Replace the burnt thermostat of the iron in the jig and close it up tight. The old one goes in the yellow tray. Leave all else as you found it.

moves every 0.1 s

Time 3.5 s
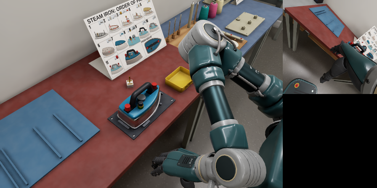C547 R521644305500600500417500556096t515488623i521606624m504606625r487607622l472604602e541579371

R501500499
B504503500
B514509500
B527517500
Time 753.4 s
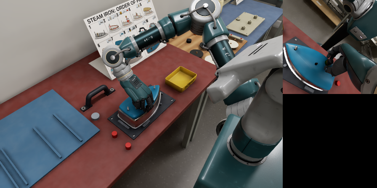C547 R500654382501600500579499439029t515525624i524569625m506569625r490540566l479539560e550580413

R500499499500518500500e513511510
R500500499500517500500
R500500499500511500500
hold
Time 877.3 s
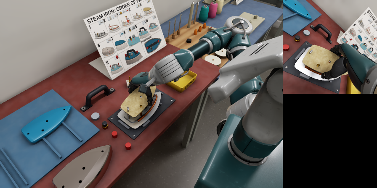C547 R500654392500600500426500567075t515500625i522594626m504585625r488587622l472589609e586603424

R500499499499500501500
R501498499
R501498499498500502500
R501498499498501502500
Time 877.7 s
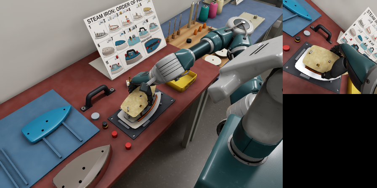C547 R500654392498600498426500567075t515500625i522594626m504585625r488587622l472589609e588604424

R501498500498501502500t501514501i498491501
R500498499498500502500
R500498499498500502500
R501498500498500502500
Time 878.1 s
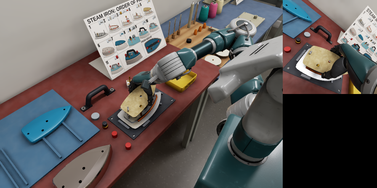C547 R500654392495600495426500567074t515500625i521594626m504584625r488587622l472589609e590605424

R501497500497500503500
hold
R501497499498501502500
R500500499500500500500
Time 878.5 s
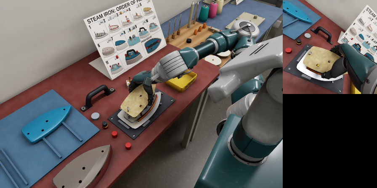C547 R500653392492599492426500567074t515500625i521594626m504584625r488587622l472589609e593606424

R500500499
R500499499500500500500
hold
hold
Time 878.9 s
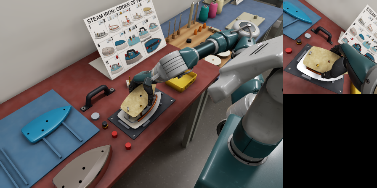C547 R500653392493599492425500567073t515500625i521594626m504583625r488587622l472589609e593606424

hold
R500500499499501501500
R500500499498501502500
R501500499
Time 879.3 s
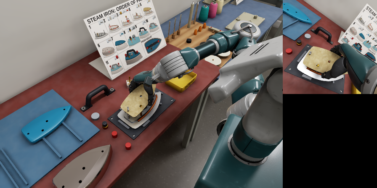C547 R500654392491599490426500567073t515500625i521594626m504583625r488587622l472589609e594607424

R500500499499500501500
R500501499498500501500
R500501500498500502500
hold
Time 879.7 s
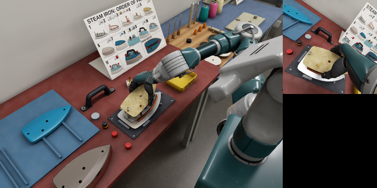C547 R500654393489599488426500567073t515500625i521594626m504583625r488587622l472589609e596608423

R500501499499500502500
hold
R501501499499501501500
R500501499499501501500
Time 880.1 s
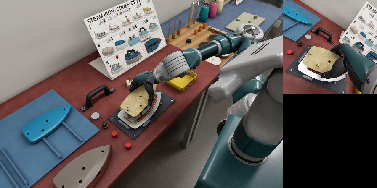C547 R500655393487598486426500567073t514500625i521594626m504583625r488587622l472589609e597609423

R500500499
R500499499500500500500
hold
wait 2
R501500498
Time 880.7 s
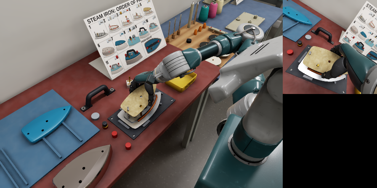C547 R500655393487598486426500567073t514500625i521594626m504583625r488587622l472589609e598609423

hold
hold
R501499498
R501499499499500500500
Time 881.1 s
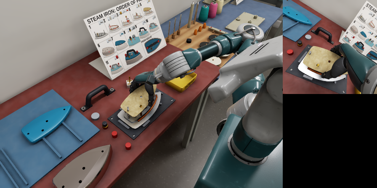C547 R500655393487598486426500567073t515500625i521594626m504583625r488587622l472589609e598609423

R500498499498500500500t501513500i500490500l501500500
R500498499
R500498499499500500500
R501499499498500501500
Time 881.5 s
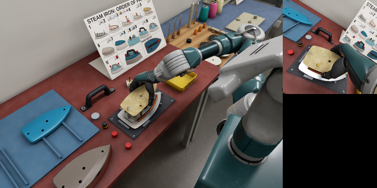C547 R500654393487598483426502567073t515501625i521594625m504583625r488587622l473590609e599609423

R501498499
R501498499498500500500
R500497499
R500497499499500500500
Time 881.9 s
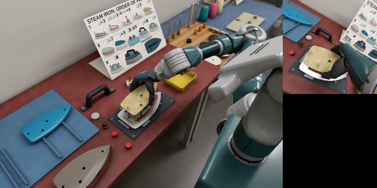C547 R500654393486597480426503567072t515501625i521594625m504583625r488587622l473590609e600609422

R500498498498500500500
R500498498
R500498499498500500500
R500498499
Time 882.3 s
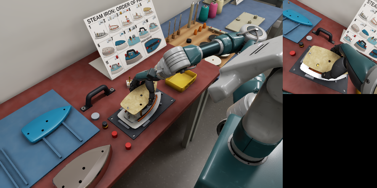C547 R500653393487597478426505567072t515501625i521594625m504583625r488587622l473590609e601609422

R500499498499500501500
hold
hold
hold
R501498499t500511501i500492502
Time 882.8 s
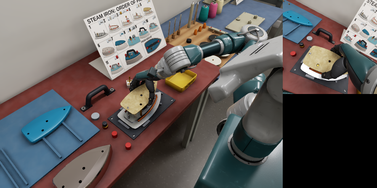C547 R500653392486596477426505567073t515501625i521594625m504583625r488587622l473590609e601610422

R501497499t500510501
R500496499499500500500t500509501i500492501
R500496498
R501496498l499500500
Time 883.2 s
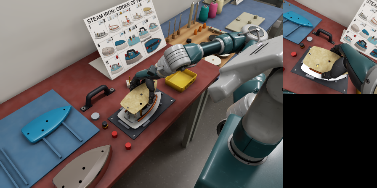C547 R500651392486596476426506567073t515500625i521594626m504583625r488587622l473590609e601609422

R501497498500500501500i500493501
R501496499
R500496499
R500497499499500501500
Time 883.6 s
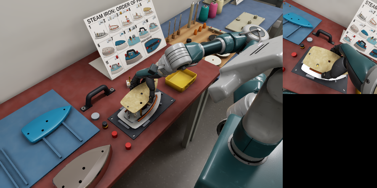C547 R501650392485596476426505567073t515500625i521594626m504583625r488587622l472589609e602609422

R500497499
R500496500
R500495499
R500496499
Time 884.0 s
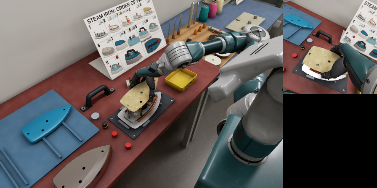C547 R500649393484595475426505567073t515500625i521594626m504583625r488587622l472589609e603609422

R500497499499500501500
R500497499
R501497499
hold
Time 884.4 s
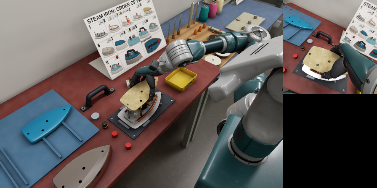C547 R501648393483595474426505567073t515500625i521594626m504583625r488587622l472589609e603610421

hold
hold
R500497498
R500494498
R499490498t499509500m500501500l501501500
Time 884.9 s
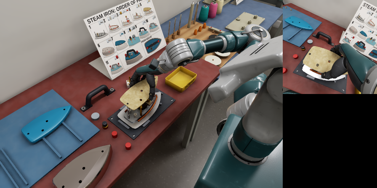C547 R500646393483595474426506567073t515500625i521594626m504583625r488587622l472589609e603609421

R497488497501499500500
R492489494
R486493490t500510500i500491500m500498500r500497500l500499500
R480498487
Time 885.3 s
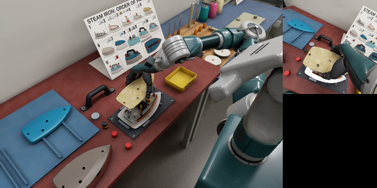C547 R496642390484595474425505566073t514500624i521593626m504583625r488586622l473589609e598606423

R477501485e472488504
R475501484t502511501i499493501l499499500
R475500483501501501500
R475502483
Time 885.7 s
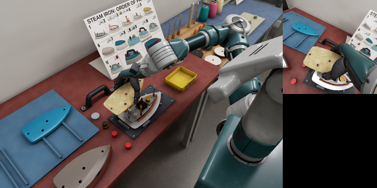C547 R485643383483595475426504567072t514501624i521594625m504582625r488584622l472588609e583601424

R476502484i500491501l500498500
R476501484
R476500483
R476500483e470492496
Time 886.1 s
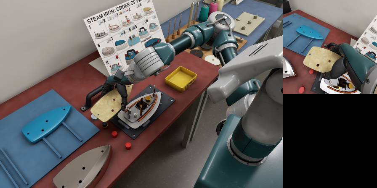C547 R474644377483595475426504567072t514501624i521594625m504582625r488584622l472586609e569598423

R475500484
R475500484
R476501484
R476501484
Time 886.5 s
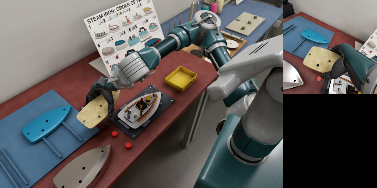C547 R463644371483595475426504567072t514501624i521594625m504582625r488584622l472586609e555596420

R476501484
R476500484
R475500484
R476500483e475497487
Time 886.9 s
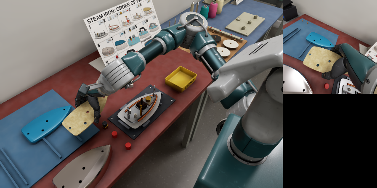C547 R452645364483595475426505567072t514501624i521594625m504582625r488584622l472586609e543595416

R477501483
R476500484
R475500485
R475501484
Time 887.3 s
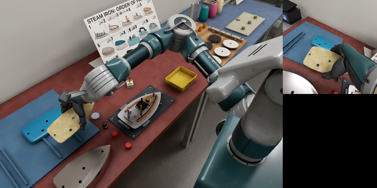C547 R442645358483595475426505567072t514501624i521594625m504582625r488584622l472586609e532594409

R475503484
R476505484
R478509485
R482516487
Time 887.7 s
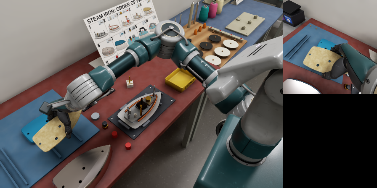C547 R431649351483595475426504567072t514501624i521594625m504582625r488584622l472586609e522596402

R486523490
R490526493
R493526495
R496523496
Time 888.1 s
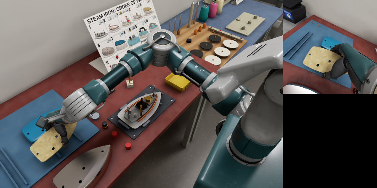C547 R427660349483595475426504567072t514501624i521594625m504582625r488584622l472586609e517602399

R498520498
R500517499
R501514499t502510501i499491501m500499500
R501510498
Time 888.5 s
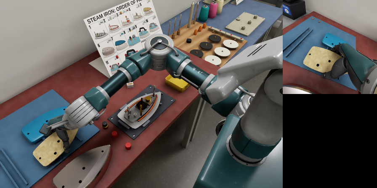C547 R427667349483595475426504567072t515501624i521594625m504582625r488584622l472586609e515606399

R500506499
R500503499
hold
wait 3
R500501499
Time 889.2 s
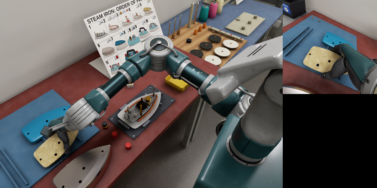C547 R427668349483595475426504567072t515501625i521593625m504582625r488584622l472586609e515607399

R500501499501500499500
R500502499
R500502499501500499500
R501502499
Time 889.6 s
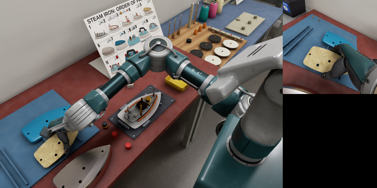C547 R427669349484596476426505567072t515501625i521593625m504582625r488584622l472586609e515607398

R501501499501500499500
R500502499
R500503498501500499500
R500499499500500500500t500511500i500492501
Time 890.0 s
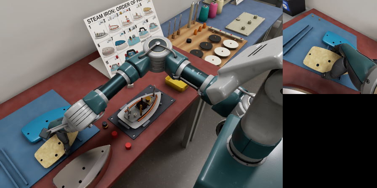C547 R427670349485596477426504567072t515501625i521593625m504582625r488584622l472586609e514607398

R500499499
hold
hold
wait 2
Rt500508501i500493501
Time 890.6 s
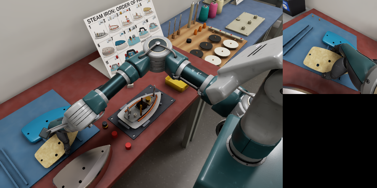C547 R427670349485596477426504567072t515501624i521594626m504582625r488584622l472586609e514607398

Rt500503500i500498500
Rt500499500i500501500m500501500r500501500
Ri500501500m500502500r500502500l500502500
Rt500498500i500502500m500503500r500503500
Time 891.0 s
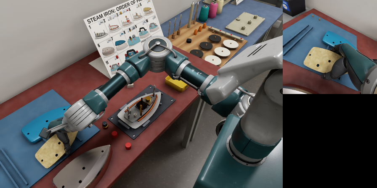C547 R427670349485596477426505567075t514499624i521596625m504582625r488585622l472587609e514607398

Rt500498500i500502500m500503500r500503500l501501500
Rt501495500i500505500m500507500r500508500l501504499
Rt501491499i500510498m500518500r500520499l500512496
Rt501490498i500511496m500520500r500524498l499513494
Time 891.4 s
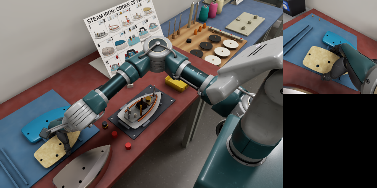C547 R427669349485596477426505567089t515493624i522602625m504593625r488595622l473594607e514607398

Rt500494499i500506498r499520497l499511495
Rt500498500i500501500r500504500
Ri500497501r500496501l500502499
Ri500497501
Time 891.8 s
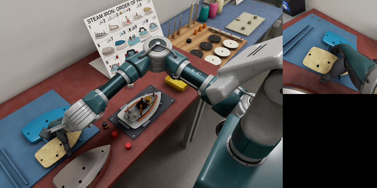C547 R427670349485596477426505567096t515487623i521607623m504606625r488610621l472604602e514607398

Rr500497501
Rl500501500
hold
hold
hold
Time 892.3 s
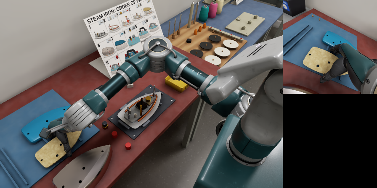C547 R427670349485596477426505567096t515488623i522606624m504606625r488607622l472603603e514607398

R500494498501500499500
R501488498502500499500
R501480498503499499500
R502474499504499498500
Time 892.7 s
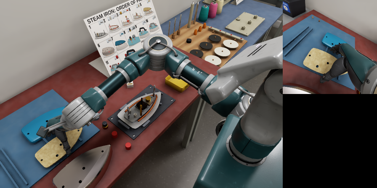C547 R427665349486597479426504567096t515488623i522606624m504606625r488607622l473603603e514604397

R508470504504500497500
R517471509505500497500
R525476515505500497500
R529481518504500497500
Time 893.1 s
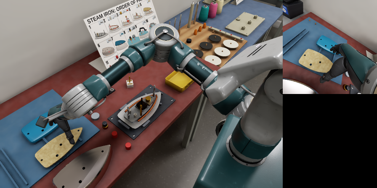C547 R433653353490598486426502567096t515488623i522606624m504606625r488607622l473603603e519596399

R531483519504500497500
R531484518504500497500
R531484518504500497500
R531485518504499497500
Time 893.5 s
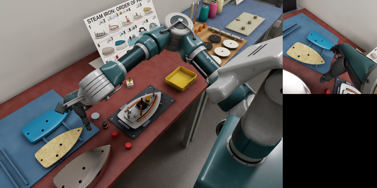C547 R447646362494599491426501567096t515488623i522606624m504606625r488607622l473603603e530590406

R531489519504499497500
R532493519503500498500
R533495519502500498500
R534497519
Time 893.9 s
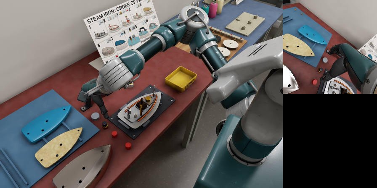C547 R461642371497600496425500567096t515488623i522606624m504606625r488607622l473603603e543588413

R535499518501500499500
R536500518502500499500e538501513
R536499519
R535499518501500498500
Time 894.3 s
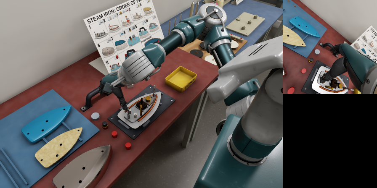C547 R477642380497600497425500567096t515488623i522606624m504606625r488607622l473603603e560589419

R535499517501500498500
R535498517502500499500
R535498517502500499500
R534499516
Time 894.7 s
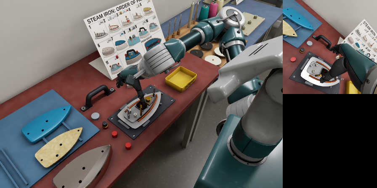C547 R492642388499600500425499567096t515488623i522606624m504606625r488607622l473603603e578594423

R527505513501500499500
R519511509501500499500
R509514504
R503512500
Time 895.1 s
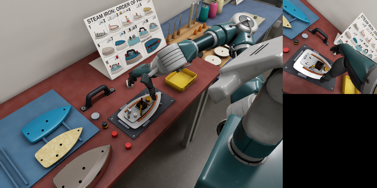C547 R501646393500600500425500567096t515488623i522606624m504606625r488607622l473603603e588600423

R500506498
R500501498
hold
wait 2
Rr500498500
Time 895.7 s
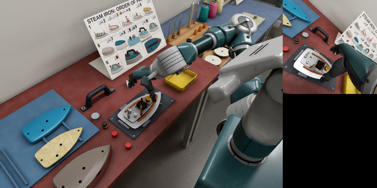C547 R501647393500600500425500567096t515488623i522606624m504606625r488607622l473603603e588600423

Ri501500500m501500500r500480501l500493503
Rr500448487l503466505
Ri502500500m502500500r502439457l506441485
Rr502461447l506448456
